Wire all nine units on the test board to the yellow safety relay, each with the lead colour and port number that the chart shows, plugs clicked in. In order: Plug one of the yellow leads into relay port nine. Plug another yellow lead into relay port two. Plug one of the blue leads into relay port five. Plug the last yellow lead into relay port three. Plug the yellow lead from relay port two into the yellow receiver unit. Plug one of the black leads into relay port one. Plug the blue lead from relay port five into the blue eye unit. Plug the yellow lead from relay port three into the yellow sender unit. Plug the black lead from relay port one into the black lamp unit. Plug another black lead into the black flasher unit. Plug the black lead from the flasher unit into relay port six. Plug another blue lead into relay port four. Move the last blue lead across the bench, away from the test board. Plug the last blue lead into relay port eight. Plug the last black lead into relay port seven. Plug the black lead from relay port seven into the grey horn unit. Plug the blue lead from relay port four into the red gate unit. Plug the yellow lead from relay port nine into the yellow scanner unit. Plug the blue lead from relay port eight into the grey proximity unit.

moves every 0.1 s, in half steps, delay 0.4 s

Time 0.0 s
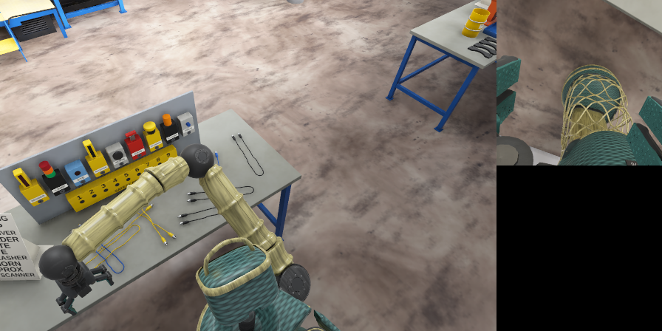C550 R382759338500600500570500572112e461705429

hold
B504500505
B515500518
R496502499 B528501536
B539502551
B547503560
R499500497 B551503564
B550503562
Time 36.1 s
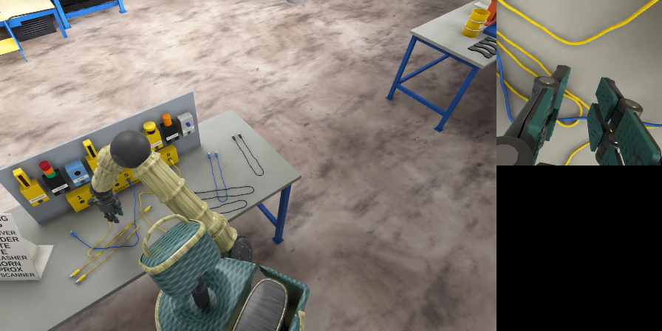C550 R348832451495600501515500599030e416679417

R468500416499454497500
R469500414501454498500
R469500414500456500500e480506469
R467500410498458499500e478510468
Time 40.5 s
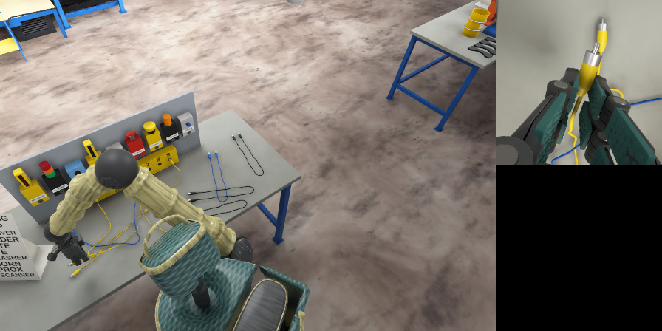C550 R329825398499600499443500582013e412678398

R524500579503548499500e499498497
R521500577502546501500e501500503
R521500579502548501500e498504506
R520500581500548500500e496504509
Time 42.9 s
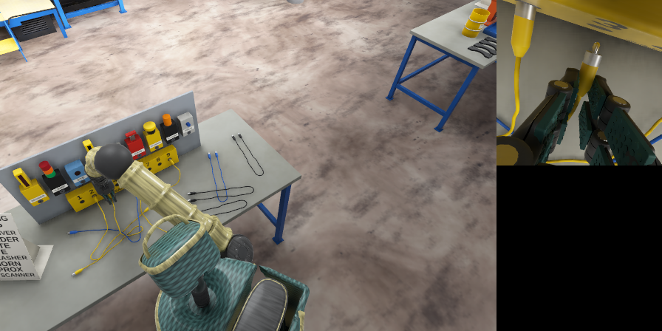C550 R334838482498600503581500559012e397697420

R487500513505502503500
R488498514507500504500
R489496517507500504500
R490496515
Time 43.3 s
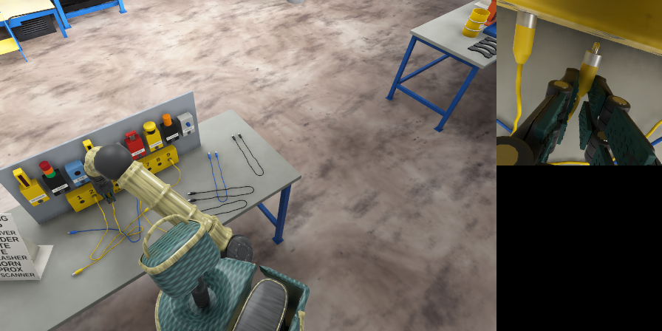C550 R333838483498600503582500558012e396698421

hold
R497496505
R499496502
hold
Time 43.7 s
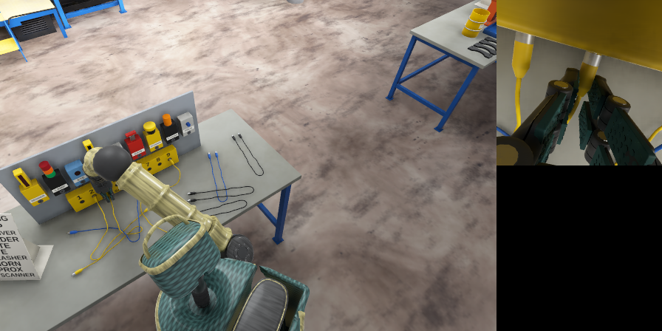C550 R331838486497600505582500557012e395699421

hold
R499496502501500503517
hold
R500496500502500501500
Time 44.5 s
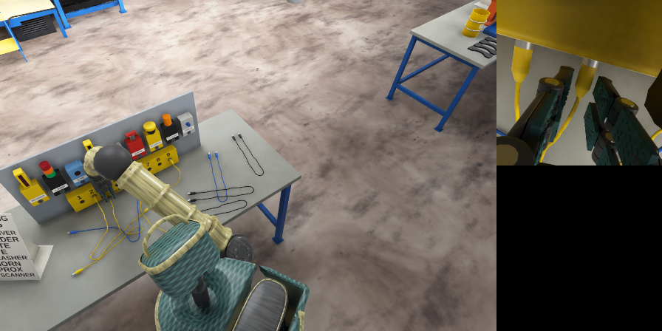C550 R330838486495600506582501557030e396698421

hold
hold
hold
R509490487
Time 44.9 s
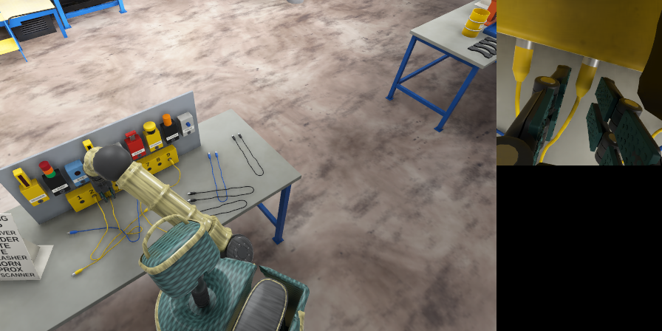C550 R330837486495600506582500557030e396698420

R523480472500502500500
R541472460500518500500
R555472455498536499500
R563484463497550498500e506474437
R566496474495558497500
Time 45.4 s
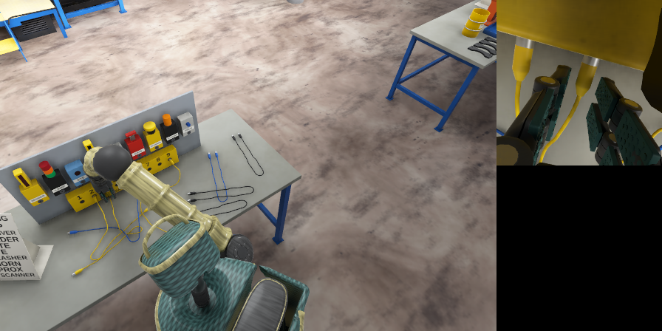C550 R331837485495600506582500557030e396697420

R564500480494562498500
R563500485496566499500
R563498485496566499500
R562498486496564499500
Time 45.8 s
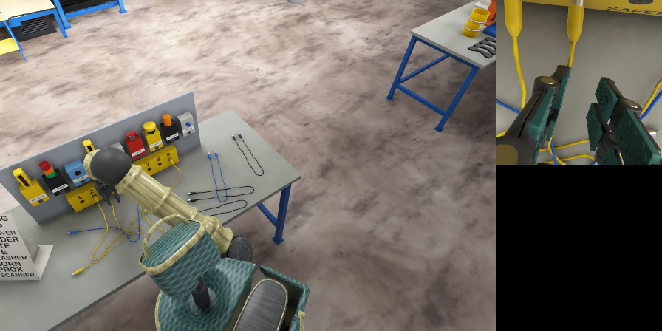C550 R342832477497600506593501537030e399690409

R564502490496562499500e507490483
R566508491496560499500e515486503
R561518495496550499500
R548530496497538501500
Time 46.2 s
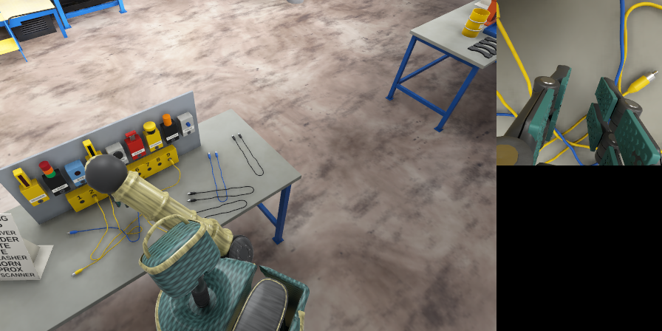C550 R355832473499600504599501489030e400688400

R527536496498522499500
R508532498
R501518498
R500506500500500500500
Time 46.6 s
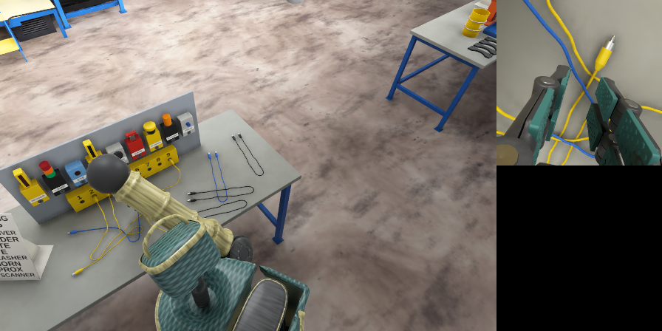C550 R369834471500600501586501448030e402685399

hold
hold
hold
hold
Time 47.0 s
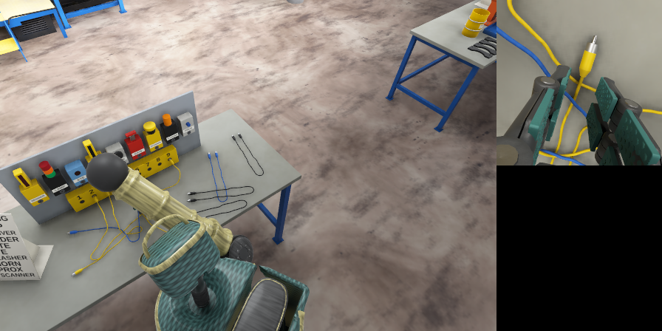C550 R372840471500600500580500440030e400688402

R507508507500500500492
R516518516
R520532521
R518540519
R506538502
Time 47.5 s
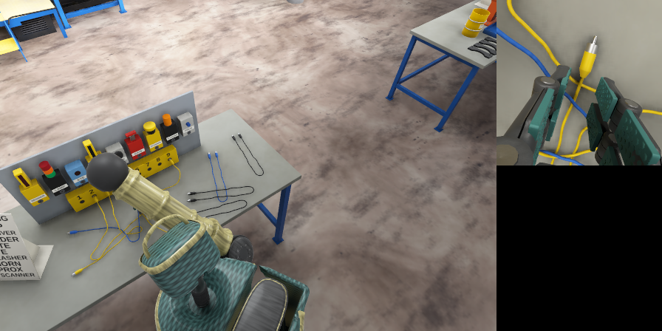C550 R373840471500600500580500440030e400688402

R491528484
R487518479
R490512483
hold
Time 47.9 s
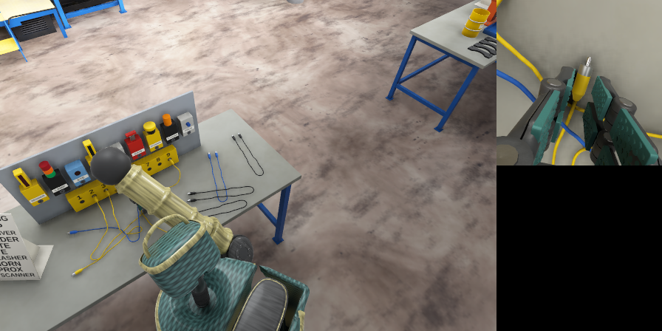C550 R376848475500600500580500440022e400690410

R498506496
hold
hold
R498500496
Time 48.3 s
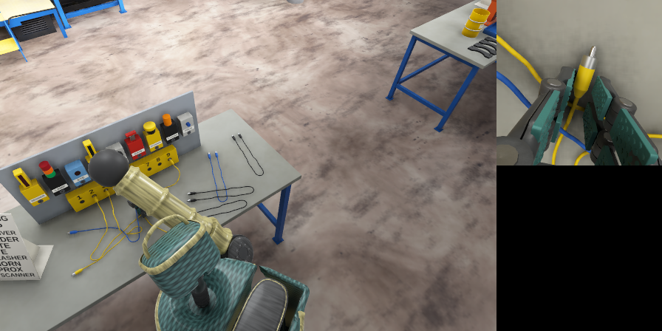C550 R374851472500600500580500440022e397693410

R498496496500502500500
R497500498
R498506499
hold
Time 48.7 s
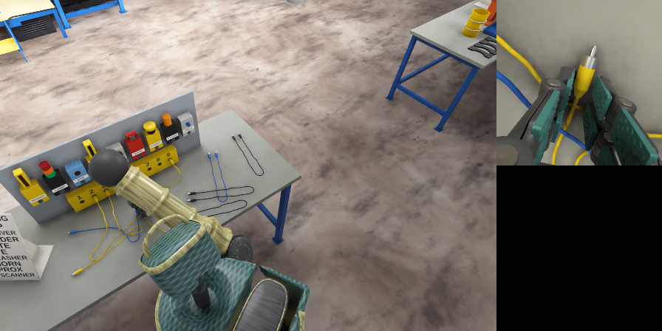C550 R374851472500600500580500440022e397693410

R498506499
hold
hold
R500506500500500500490
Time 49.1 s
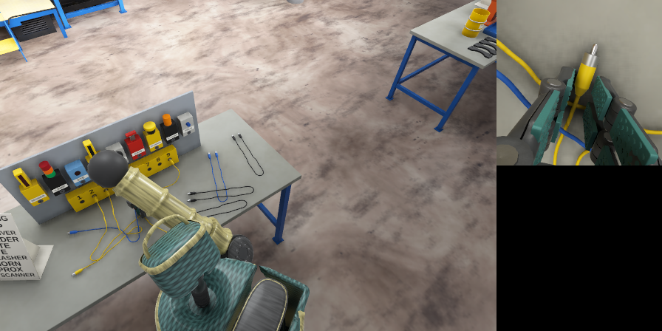C550 R373851471500600500579500439022e397693409

R500506500500500500490
R500506500500500500490
R498504499500500500493
R498504499500500500493
R500504500500500500493
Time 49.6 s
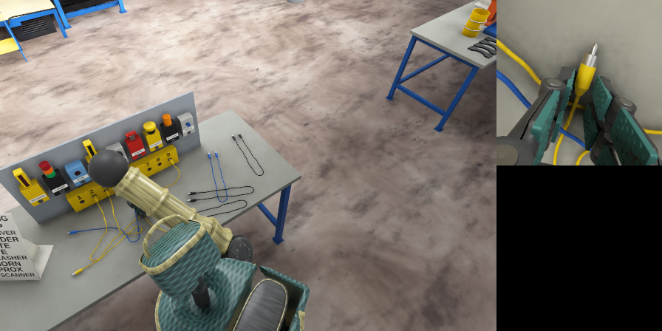C550 R373851471500600500579500439020e397693410

R500498500
R500488500
R500474500
R501462498
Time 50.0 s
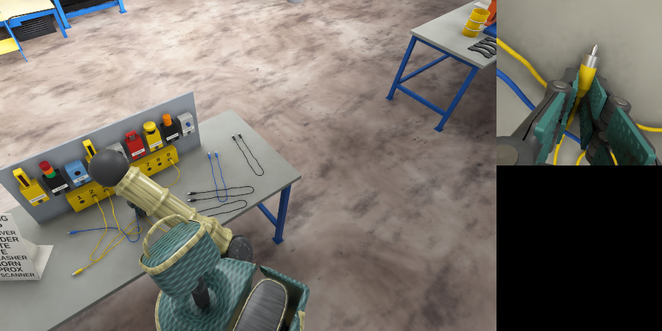C550 R373851471500600500579500439014e397693410

R501466498
hold
hold
hold
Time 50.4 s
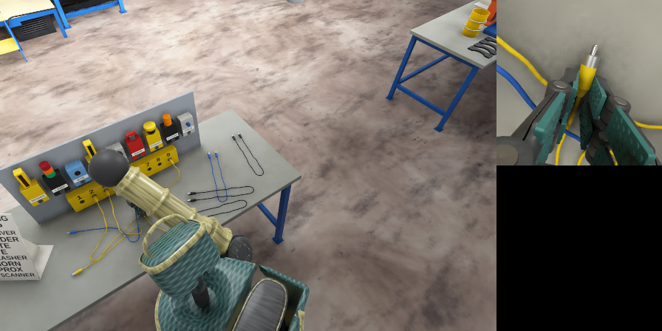C550 R373848472500600500579500439013e398691408

R500498500
hold
R498496499
R497482501
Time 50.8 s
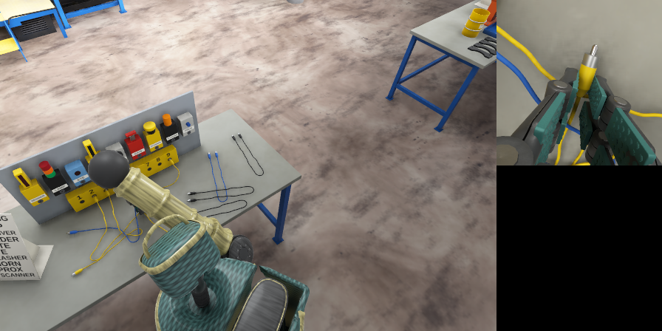C550 R373844471500600500579500439013e400689406

R493464500501496498500
R478446500501484498500
R464438500500470500500
R457438503500458500500
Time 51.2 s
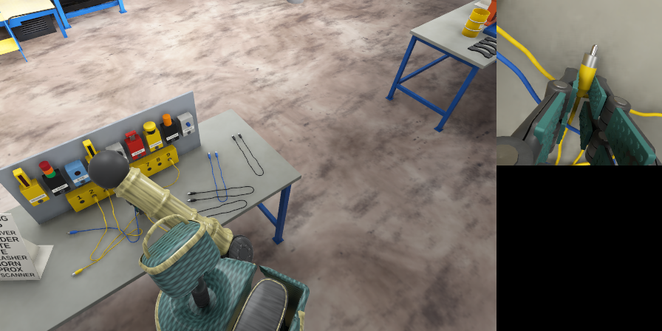C550 R373844471500600500579500439013e400689406

R458444505500450500500
R458446505502446501500
R458448505502444501500
R461452508501444498500e520486509
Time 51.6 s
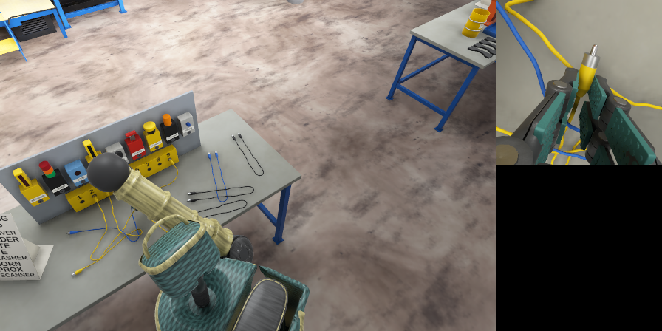C550 R369834472500600500586500449013e403685400

R460454509501444498500e522486515
R459454511502444501500e524486521
R459454514502444501500
R457456517502446501500
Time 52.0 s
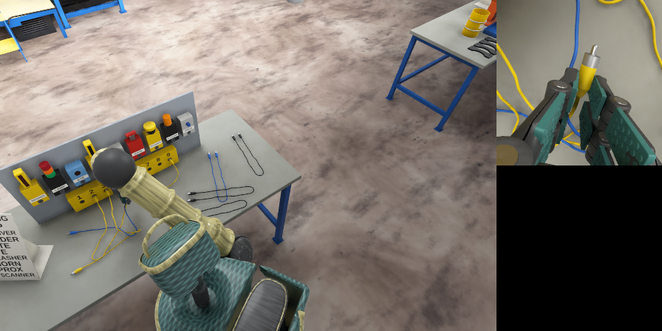C550 R360822473500600501599500486013e408680401

R452458525502450501500
R455468535500458500500
R463482540499468502500
R473494537499484502500
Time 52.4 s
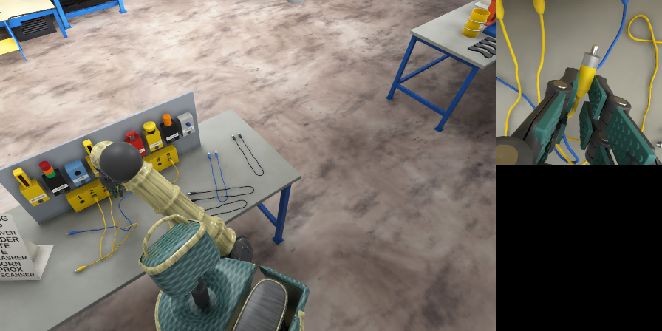C550 R351812475500600502596500528013e413678405

R480498525502494501500
R491498510
R496498502
hold
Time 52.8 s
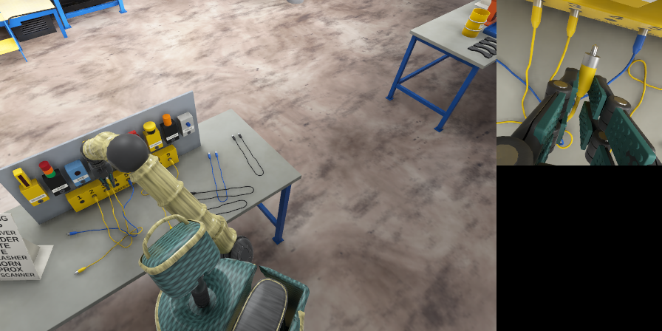C550 R342805482499600502582500557013e415678414

hold
hold
hold
R501498496
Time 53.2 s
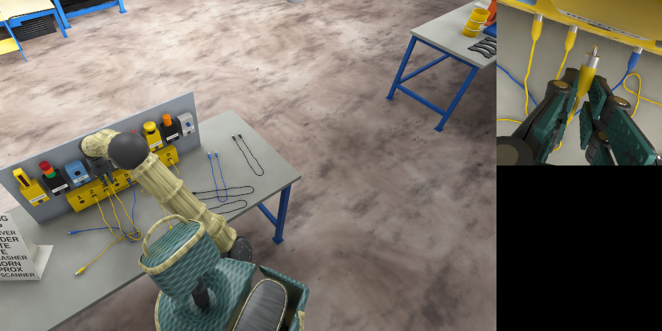C550 R339805486498600503581500559013e414680417

hold
hold
R497500501
R490504508502502501500
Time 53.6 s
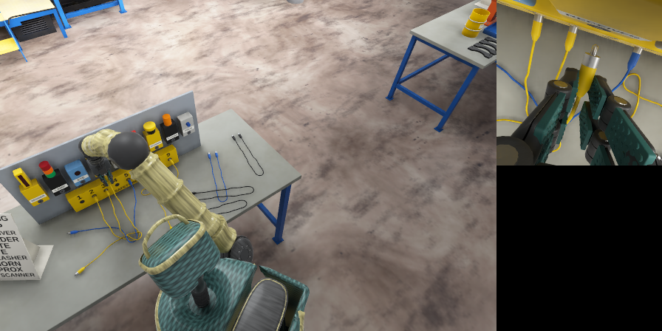C550 R339805486498600503581500559013e414680417

R483508515503502502500
R483506518505502503500
R486500517506502506500
R490494515506500506500
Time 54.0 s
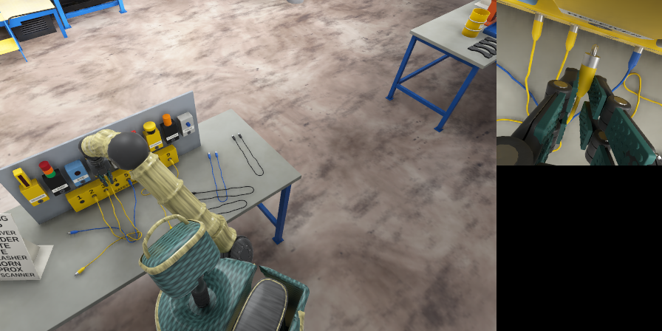C550 R339805486498600503581500559013e414680417

R489492517508500506500
R488492514
hold
R497494505
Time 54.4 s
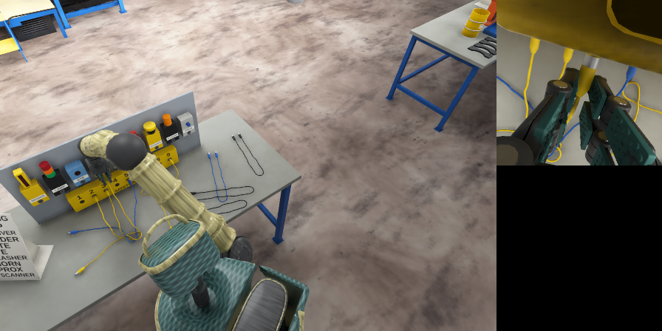C550 R336806489496600505582500558014e412682418

R499494502
hold
hold
R499494502502500501516
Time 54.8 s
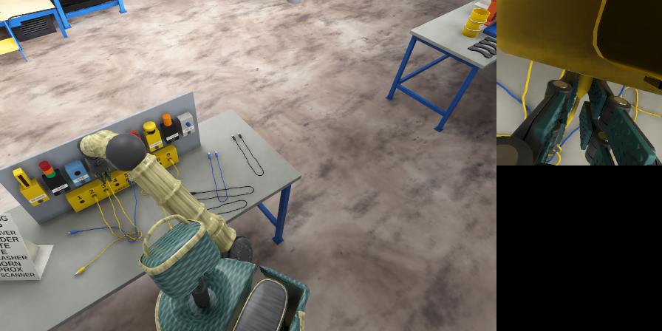C550 R335806490495600507582500557013e411683417

hold
hold
hold
hold
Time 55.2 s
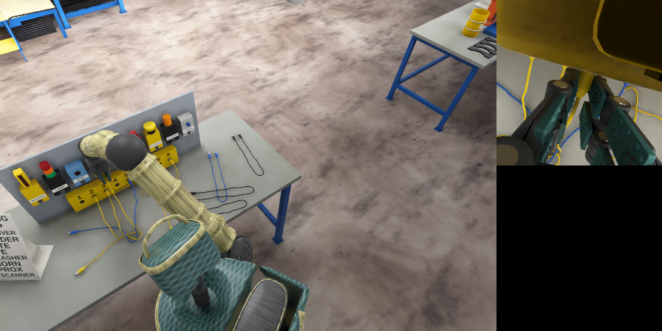C550 R335806490495600508582500558013e412682417

hold
R509492487
R519482472
R536472447502498501500
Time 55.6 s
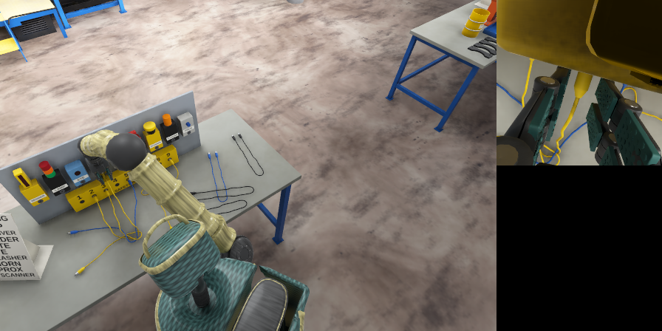C550 R335806490494600508582500558030e412682417

R552474429500496500500
R571488427498486499500
R585506434497474498500
R596522454497468498500
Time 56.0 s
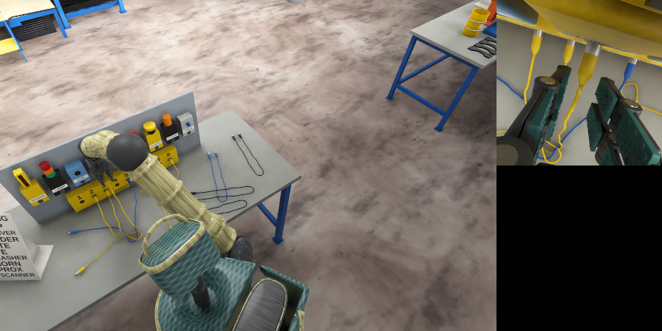C550 R338803487494599508582500558030e414680414

R602530470497462498500
R602534484498458496500
R601536493498458496500
R598538498496456495500
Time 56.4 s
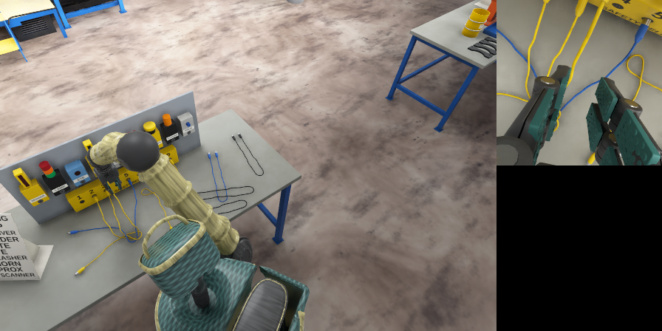C550 R354802472493599507573500568030e426670407

R597536500496454495500
R595536502499454494500
R594536503501454496500
R593536502499456494500
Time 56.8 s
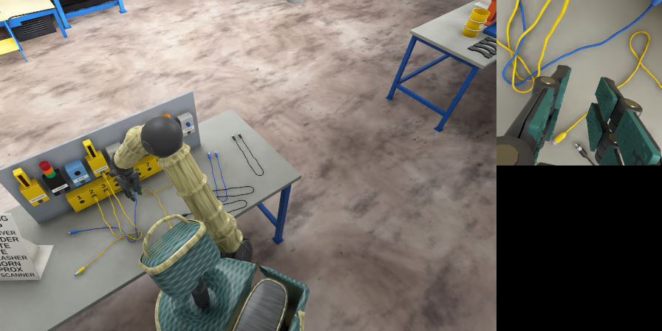C550 R376810469493600504549500587030e442664415

R592536504499456494500
R593540502501456496500
R592540499501458496500
R590542498501462496500
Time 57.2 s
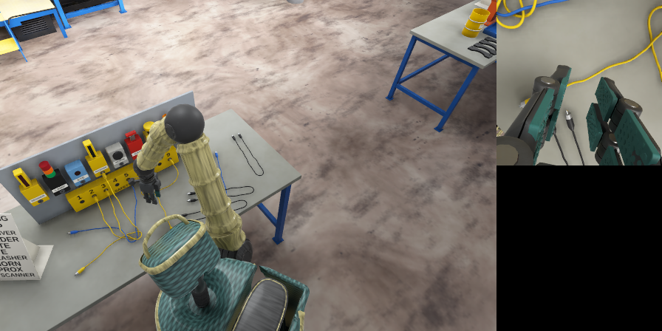C550 R394817469495600501520500598030e457663428

R588544499501466496500
R570548499502472497500
R549550502502480497500
R524546500502490497500
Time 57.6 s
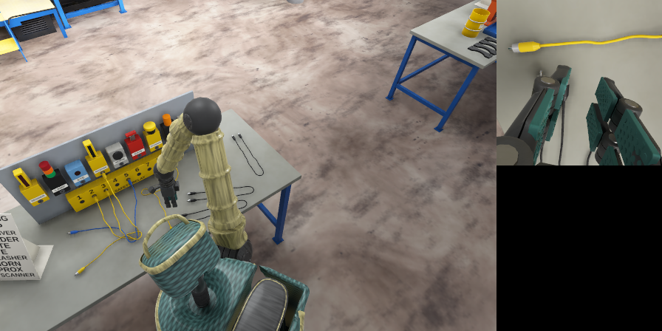C550 R416826470498600499484500599030e469665438

R507534500501496498500
R500516500
R500504500
hold
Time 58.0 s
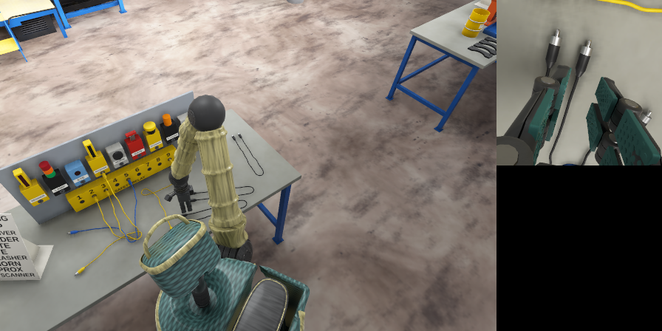C550 R429836470499600500467500594030e471668445

hold
hold
hold
R499512497500502500500
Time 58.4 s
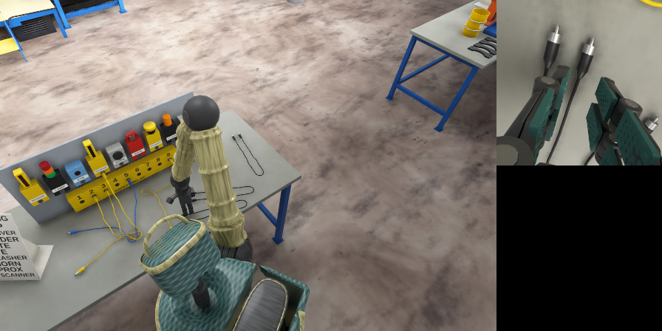C550 R430840470500600500465500594030e466670447

R498528499500504500500
R497542498500504500500
R497548498500504500500
R499538497
R501524498
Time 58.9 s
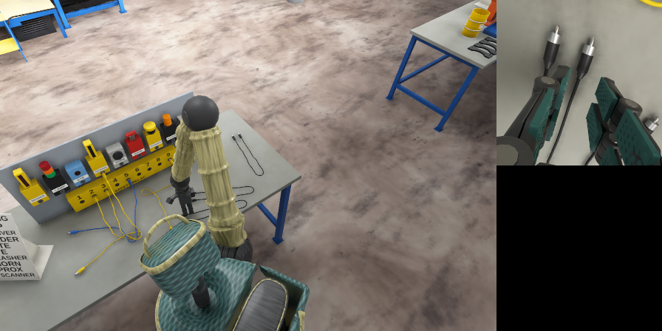C550 R430841470500600500466500594030e465671448

R501510498
hold
R500502500
hold
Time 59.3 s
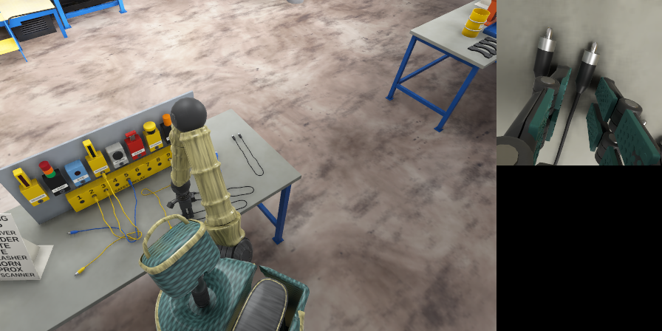C550 R430851470500600500468500595030e455676452

R500502500500500500490
R500502500500500500490
R500502500500500500490
R500502500500500500480
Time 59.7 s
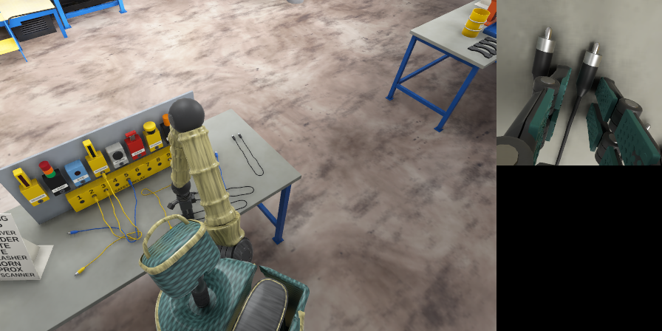C550 R430852469500600500468500595030e453677453

hold
hold
R498498499
R498482499
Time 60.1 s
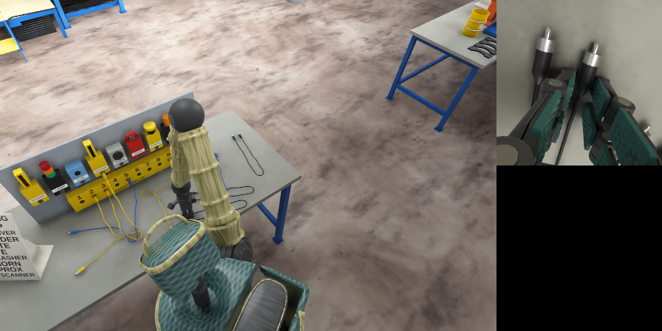C550 R430852469500600500468500595016e453677453

R501458498500502500500
R502424497500508500500
R497400493500514500500
R477396487500520500500
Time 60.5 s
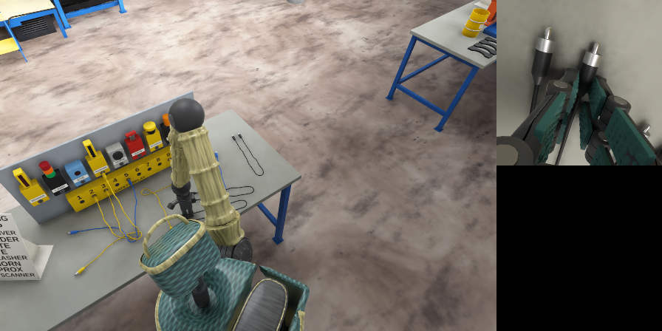C550 R430852469500600500468500595013e453677453

R453406480500524500500
R422436476498526499500
R398466472497528501500
R386488469499530502500
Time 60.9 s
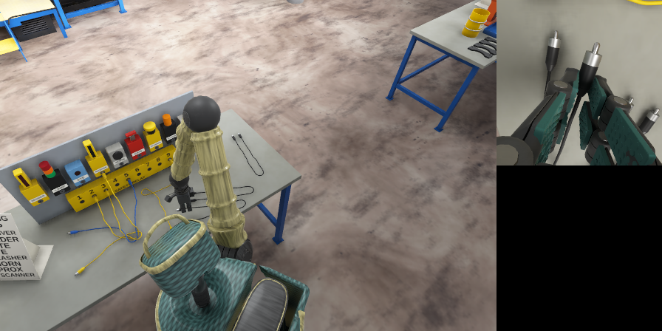C550 R429835469499600500475499597013e467668444

R384496468499532502500
R384498465499532502500
R385498463499534504500
R385500466499534504500
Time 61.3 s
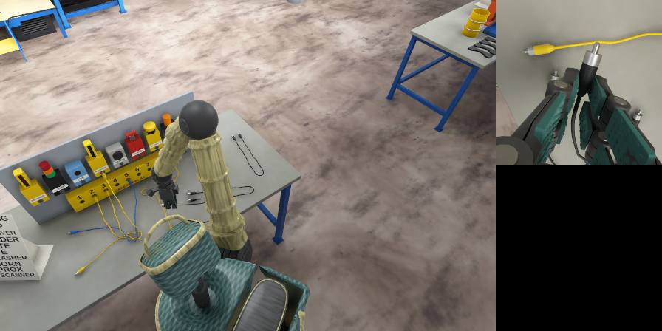C550 R415823464500600500492500600013e467662431

R385500466501534503500
R383500467499534502500
R381502466499534502500
R383504467501534503500
